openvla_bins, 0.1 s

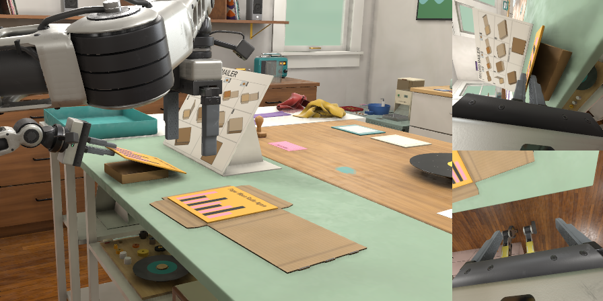R -55 -17 803, -2 97 23, 52 21 -83, 110. L -299 -4 1378, 80 18 57, -27 96 7, 8. Base. Camera 402, 2 -97 -23

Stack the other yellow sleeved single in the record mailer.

128 128 128 128 128 128 255 127 121 125 128 128 128 0 128 128 128
